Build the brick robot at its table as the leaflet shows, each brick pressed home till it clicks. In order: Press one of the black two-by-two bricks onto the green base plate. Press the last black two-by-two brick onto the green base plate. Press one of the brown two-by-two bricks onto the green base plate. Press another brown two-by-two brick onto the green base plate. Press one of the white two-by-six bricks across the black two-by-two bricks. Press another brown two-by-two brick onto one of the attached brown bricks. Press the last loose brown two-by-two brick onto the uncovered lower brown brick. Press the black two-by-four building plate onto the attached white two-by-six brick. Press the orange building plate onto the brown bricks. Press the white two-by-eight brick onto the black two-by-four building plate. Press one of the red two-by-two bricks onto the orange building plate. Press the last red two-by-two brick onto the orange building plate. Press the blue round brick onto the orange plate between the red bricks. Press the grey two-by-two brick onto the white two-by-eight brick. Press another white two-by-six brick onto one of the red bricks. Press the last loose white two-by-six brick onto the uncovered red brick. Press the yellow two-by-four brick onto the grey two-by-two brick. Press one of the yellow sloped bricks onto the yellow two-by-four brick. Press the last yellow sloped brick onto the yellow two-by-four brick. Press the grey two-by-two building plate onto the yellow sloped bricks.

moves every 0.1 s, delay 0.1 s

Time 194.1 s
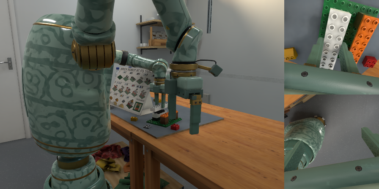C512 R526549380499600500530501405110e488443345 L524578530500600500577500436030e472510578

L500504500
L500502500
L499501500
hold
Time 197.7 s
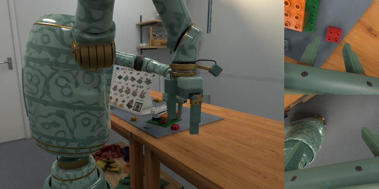C512 R526549380499600500530501405110e488443345 L539582494500600500580500440045e497516551

L500500501
hold
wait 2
L502510501
L504520501
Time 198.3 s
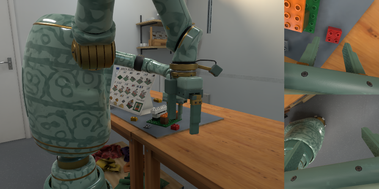C512 R526549380499600500530501405110e488443345 L539582494500600500580500440045e497517551

L503524500499500500500
L501521500
L500514500
L500508500
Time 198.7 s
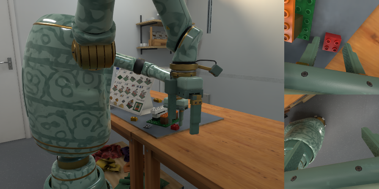C512 R526549380499600500530501405110e488443345 L540591494500600500580500440045e496522550

hold
L499501500
L499500500500500500485
hold
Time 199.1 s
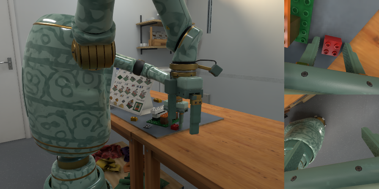C512 R526549380499600500530501405110e488443345 L540593494500600499580500440045e496523549

hold
hold
L500499500500500500490
L500499500500500500490
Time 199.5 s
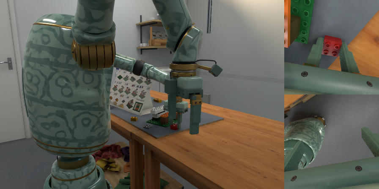C512 R526549380499600500530501405110e488443345 L540593494500600499580500440031e496523549

L500500500500500500490
hold
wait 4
L499488500
L498476501
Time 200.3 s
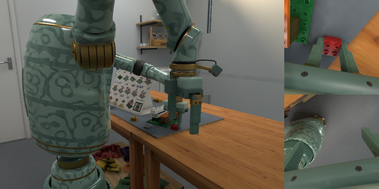C512 R526549380499600500530501405110e488443345 L540593494500600500580500440030e496523549

L495467507500501500500
L490464514
L483465523500502500500e486481526
L479470530501503501500
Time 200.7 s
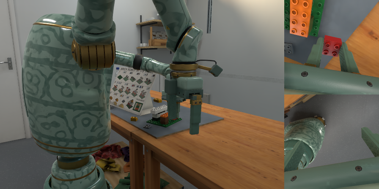C512 R526550380499600501530501405110e488443345 L538579498501600499579499439030e495515554

L479480530
L482491525500501501500
L488505516500501501500
L495513507
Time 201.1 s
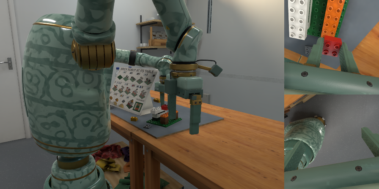C512 R526549380499600501530501405110e488443345 L530572510500600499577500437030e486510566

L499511502
hold
hold
hold
L500504500500500499500
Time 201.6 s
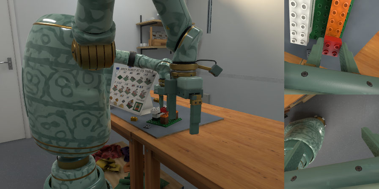C512 R526549380499600500530501405110e488443345 L529576511499600500577500436030e485511567

L500509499
L499509499
L499506500
L500503500
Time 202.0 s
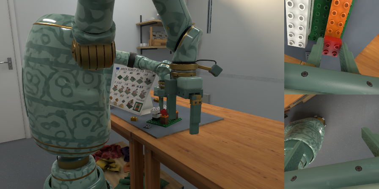C512 R526549380499600500530501405110e488443345 L529579510500600500577500436030e485513567

L500502500
L500501500
L500501500
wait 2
L500504500
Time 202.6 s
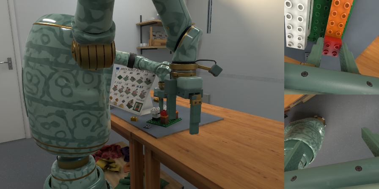C512 R526549380499600500530501405110e488443345 L529580511500600500577500436030e485513567

L500507500
L500509500
L500509500
L500510500
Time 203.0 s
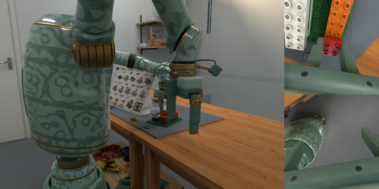C512 R525549380499600501530501405110e488443345 L529581511500600500577500436030e485514567

hold
hold
L500504500
L500500500500500500515
L500499500
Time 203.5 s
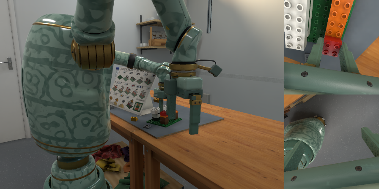C512 R526550380499600501530501405110e488443345 L529581510500600500577500436030e485514567

hold
hold
L499497500
L499487500500499500500
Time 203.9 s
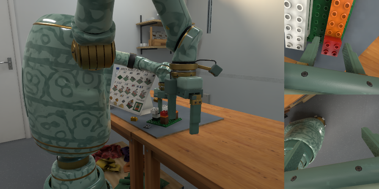C512 R526549380499600500530501405110e488443345 L529580510500600500577500436045e485514567

L499474501500498500500
L497463504500496500500
L492456508500493500500
L485456518501490500500e483480517
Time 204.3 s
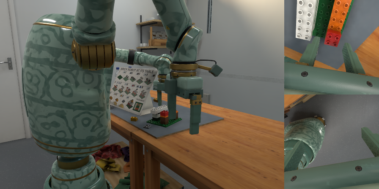C512 R526549380499600501530501405110e488443345 L528568512501600499580499440045e484508568

L477461527501489501500
L471472535500489501500
L467482540500489500500
L464491543500489501500
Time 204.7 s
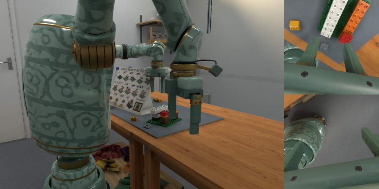C512 R526549380499600501530501405110e488443345 L518554524501600500588499453045e473500577

L463496543500490501500
L463499544500490501500
L463500544500489501500
L463501544501489501500
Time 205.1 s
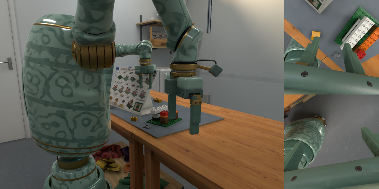C512 R526549380499600501530501405110e488443344 L503552543501600499595499467045e450499587

L463501544501489501500
L463500544500489500500
L463500544500489500500
L463500544501489501500
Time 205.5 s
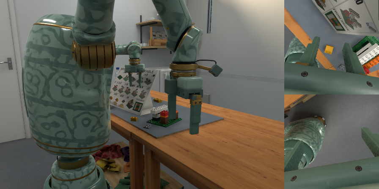C512 R526549380499600501530501405110e488443344 L488552561501600499599499483045e423499589

L463501544501489501500
L463501544501489501500
L463500545501489501500
L463500545500489500500e466500483
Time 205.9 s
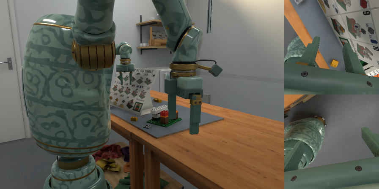C512 R526549380499600501530501405110e488443345 L473552580500600500600500499045e402498584

L462500545500489500500e472501484
L462500545501489501500e475500485
L463500544501489501500e482498488
L463501544501489501500e486498490
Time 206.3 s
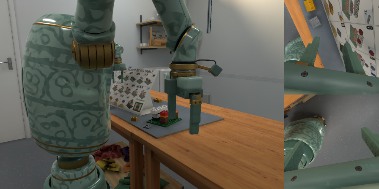C512 R526549380499600501530501405110e488443344 L457552599501600500599500515045e389498577

L462500545501489501500e489497492
L462500545501490501500e495497496
L463501545501489500500e496498497
L463503544501489500500e501499501
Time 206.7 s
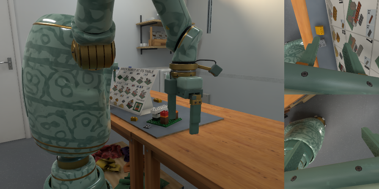C512 R526549380499600501530501405110e488443345 L442552617500600499595500530045e385497574

L463506544501489501500e505501504
L464514542500489501500
L467524539501489501500
L473535532501490501500
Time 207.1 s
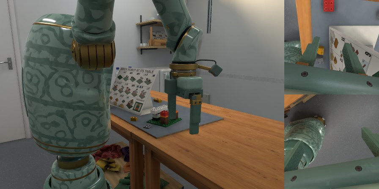C512 R526549380499600501530501405110e488443344 L427556635501600499589500546045e387497575

L480542524501490501500
L487543515501491501500e512515507
L492538508502492500500e508513505
L496530504501494500500e506508503
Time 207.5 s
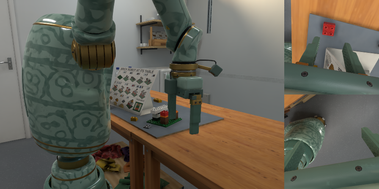C512 R526549380499600501530501405110e488443344 L420574644500600499582501557045e393502579

L497522502501495500500
L499512501
L499504500
hold
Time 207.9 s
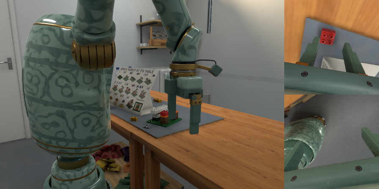C512 R526549380499600500530501405110e488443345 L420582645500600500579500562045e396504580

hold
L497509496
L495519493500501501500
L496524494
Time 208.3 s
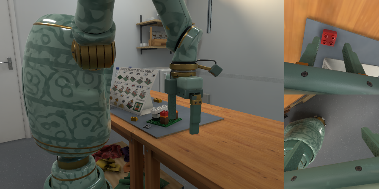C512 R526549380499600500530501405110e488443345 L419584644500600500579500562045e395504580

L499523498
L500517500
L500509500
hold
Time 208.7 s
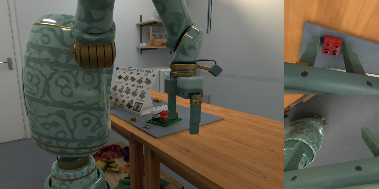C512 R526549380499600500530501405110e488443345 L419593643499600500579501561045e398506581

hold
L500499500500500500485
L500500500
hold
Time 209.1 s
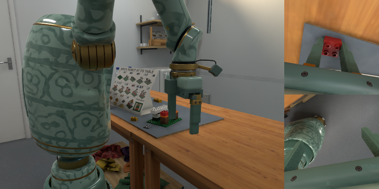C512 R526549380499600500530501405110e488443345 L418593643499600500579501561031e398506581

hold
hold
L500499500500500500490
L500499500500500500490
L500500500500500500490
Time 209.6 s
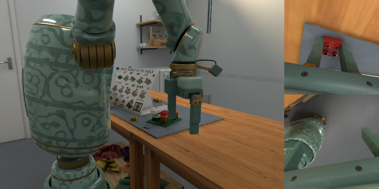C512 R526549380499600500530501405110e488443345 L418593643499600500579501561031e398506581

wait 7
L500499499
hold
hold
hold
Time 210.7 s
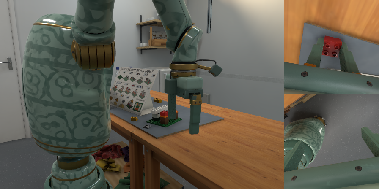C512 R526549380499600500530501405110e488443345 L418593643499600500579501561030e398506581

L500489499
L500476499e487497493
Re500500500 L500464497500504500500e484494492
L504458495500508500500e485491492
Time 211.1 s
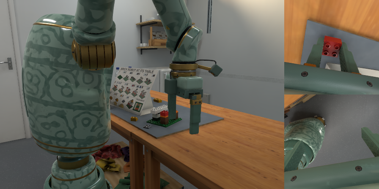C512 R526549380499600500530501405110e488443345 L419587642500600500579500561030e395505580

L510456488500511500500
L517458480499512500500
L524465471499513500500
L530475465499513500500
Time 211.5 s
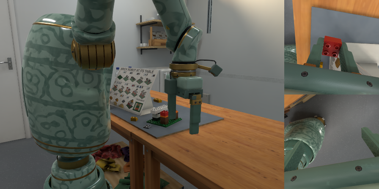C512 R526549380499600500530501405110e488443345 L424569636500600501588500547030e388500576

L533485462499513500500e492497494
L535492460499513500500e495501496
L536497459499512500500e499501499
L536499458499512500500e503500502
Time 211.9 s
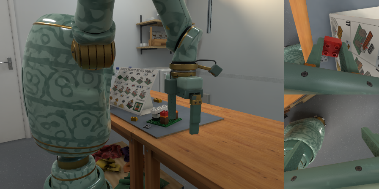C512 R526549380499600500530501405110e488443345 L438563620499600501595500530030e384498573

L535500458499513500500e505501504
L536500459499513500500e509501507
L536500459499513499500e512501509
L536500458499513500500e517502512
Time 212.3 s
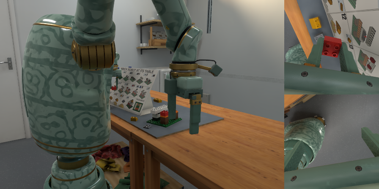C512 R526549380499600500530501405110e488443345 L453563603499600501599501512030e386498575

L536500458499513500500
L535500459499512500500
L534500461499512499500
L532500463499512499500
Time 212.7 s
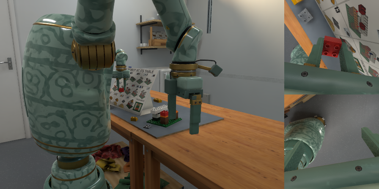C512 R526549380499600500530501405110e488443345 L468563585499600501600501493030e395499580

L527500468499510500500
L520500475499507500500
L511500486500504500500
hold
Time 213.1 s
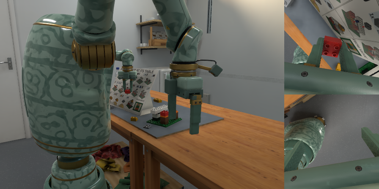C512 R526549380499600500530501405110e488443345 L478563573499600500598501480030e407499585

hold
L500499500
hold
B502491500
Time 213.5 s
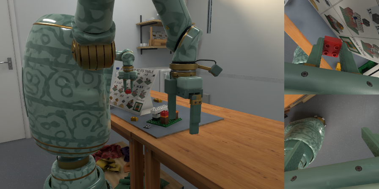C512 R526549380499600500530501405110e488443345 L478563573499600501598501480030e408499586

B506476501
L501498497500500500500 B509462501
B511454501
L500499499 B511454501
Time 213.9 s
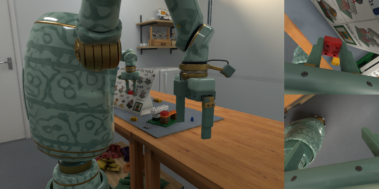C512 R532549370499600500530501405110e493443337 L484563563500600500598500480030e412499577

B509461501
B506474501
hold
hold
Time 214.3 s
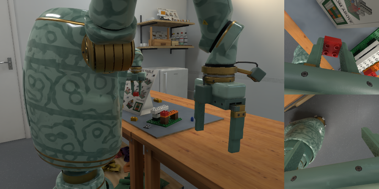C512 R540550357499600501530501405110e502443323 L491563550499600501598501481030e420499563

hold
hold
hold
hold
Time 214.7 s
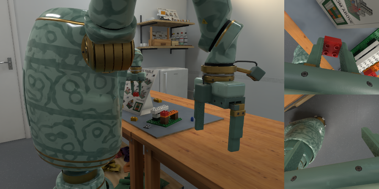C512 R540550358499600501530501405110e502443322 L491563550500600500598501481030e421499563

hold
L510501496500503500500
L523502490500506500500
L534503486500509500500
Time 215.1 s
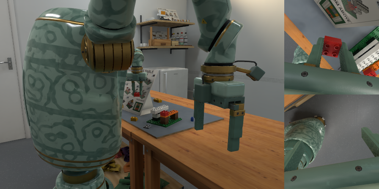C512 R539549358499600500530501405110e502443322 L494563549499600500597501478030e422499563

L540504484500510500500
L545504482500512499500
L548504481500513499500
L549505480500513499500
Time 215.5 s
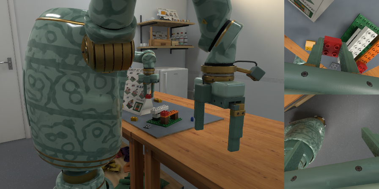C512 R539549358499600500530501405110e502443322 L512565542499600500593501462030e442501567

L550506480500513499500
L549507481500513499500
L546508482500513499500
L539510484500511499500
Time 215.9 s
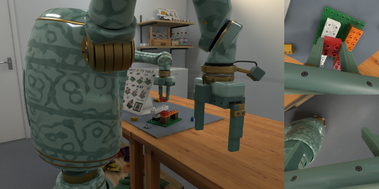C512 R539549358499600500530501405110e502443322 L533568534499600500584501445030e465504564

L530512488500509499500
L518515493500506499500
L508516497500503499500
L502511500
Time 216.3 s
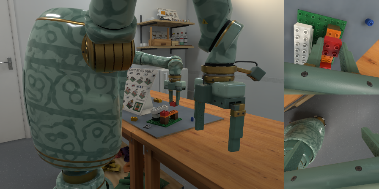C512 R540549358499600500530501405110e502443322 L544574529499600500577501436030e479507559

hold
hold
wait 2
L500504500
L500508500
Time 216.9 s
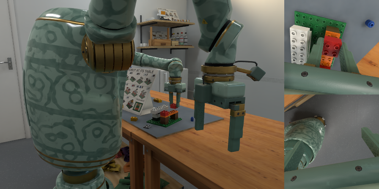C512 R539549358499600500530501405110e502443322 L544576529500600500577500436030e479508558

L500508500
L500506500
L499504500
L499503500
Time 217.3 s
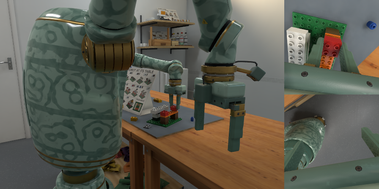C512 R539549358499600500530501405110e502443322 L544579529500600500577500436030e480510558

hold
hold
hold
L500504500
L500507500
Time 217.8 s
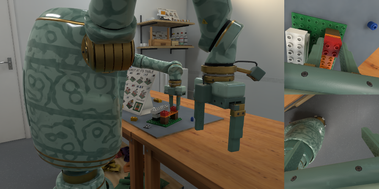C512 R539549358499600500530501405110e502443322 L544580529500600500577500436030e480510558

L500510500
L499511500
L499510500
hold
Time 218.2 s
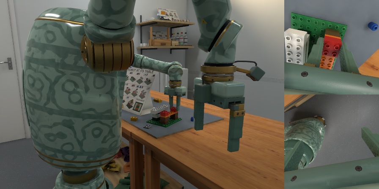C512 R539549357499600501530501405110e502443322 L544581529500600500577500436030e480510557

hold
L499505500
L499501500500500500515
L499500500
hold
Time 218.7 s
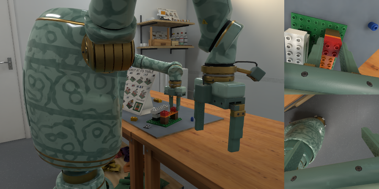C512 R540550358499600500530501405110e502443322 L544581529500600500577501436044e480510558

hold
L500497500
L500488500
L503478499500501500483
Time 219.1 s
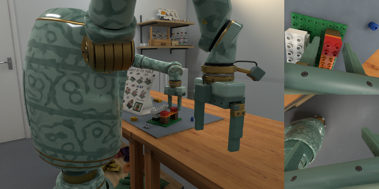C512 R539549358499600500530501405110e502443322 L544580529500600500577500436045e480510558

L514476496500504500500
L528480492500507500500
L540492490500508500500
L543504490500509500500
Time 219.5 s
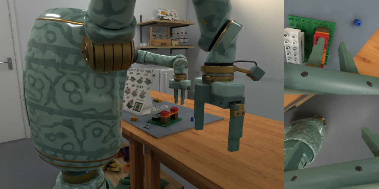C512 R539549358499600500530501405110e502443322 L553571527500600500572500431028e485506555

L535514491500508500500
L525520494500506499500
L514521497500505499500
L506519499500504499500
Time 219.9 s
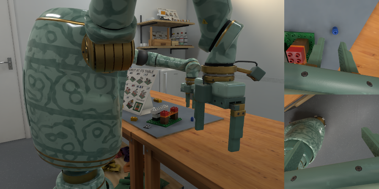C512 R539549358499600500530501405110e502443322 L566578523499600500564500423028e498508545

L501511500
hold
hold
L502511500
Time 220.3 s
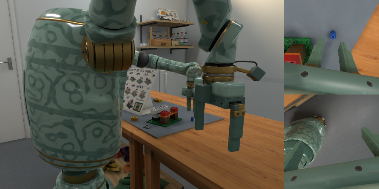C512 R539549358499600500530501405110e502443322 L567582523500600500562500422028e499511543

L504522500500501499500
L503525500
L500521500
L499514500
